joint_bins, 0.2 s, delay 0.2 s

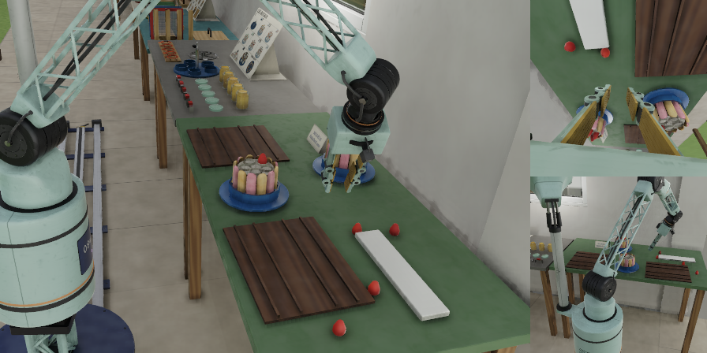R joints 17 36 94 29 60 56, 808 -93 125, 1 43 -90, -100 -1 -1, 41. Torso joints 15. Base. Camera 478 -1209 743, 11 87 -47, 99 -9 7

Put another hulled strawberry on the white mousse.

128 138 112 120 138 120 59 128 128 128 128
